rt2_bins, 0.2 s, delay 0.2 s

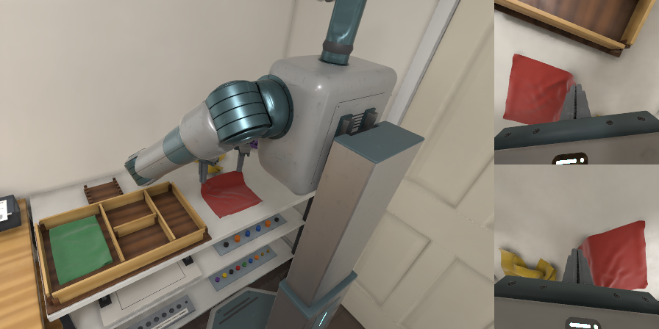R 542 -177 65, 4 2 -100, -88 47 -2, 2. L 546 30 68, 3 -2 -100, 89 45 2, 2. Base. Camera -319 550 855, 62 -56 -56, -60 -79 12

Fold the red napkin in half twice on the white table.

0 115 128 132 130 120 149 248 115 129 133 125 120 107 248 128 128 128
